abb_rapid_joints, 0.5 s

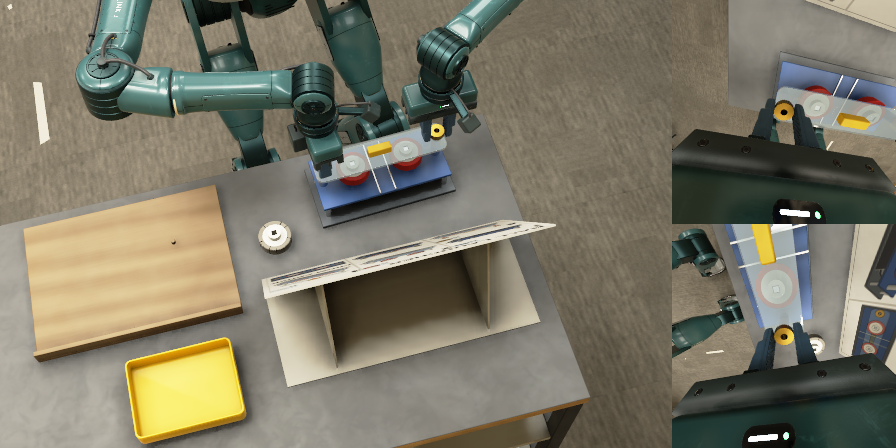R joints 95 30 -93 98 -85 89 162, 457 -93 117, 0 0 -100, 100 -7 0, 26. L joints 93 30 -89 94 -87 92 -123, 478 105 117, 0 0 -100, -13 -99 0, 26. Torso joints 306. Base. Camera 1282 -344 1533, -44 14 -88, 38 92 -4
T_ROB_R: MoveAbsJ [95.4,29.7,-92.6,98.1,-85.2,89.3,162.0], vmax, fine, tool0;
T_ROB_R: g_MoveTo 26.0;
T_ROB_L: MoveAbsJ [92.8,29.7,-89.5,93.6,-87.4,91.9,-123.3], vmax, fine, tool0;
T_ROB_L: g_MoveTo 25.6;
Set_torso [306.0];
Set_base [0.0,0.0,0.0];

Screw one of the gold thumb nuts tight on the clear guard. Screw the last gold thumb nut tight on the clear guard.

T_ROB_R: MoveAbsJ [95.4,29.8,-92.6,98.1,-85.2,89.3,161.9], vmax, fine, tool0;
T_ROB_R: g_MoveTo 41.0;
T_ROB_L: MoveAbsJ [92.3,29.8,-88.8,93.8,-87.9,92.2,-160.7], vmax, fine, tool0;
T_ROB_L: g_MoveTo 40.6;
Set_base [0.0,0.1,0.0];
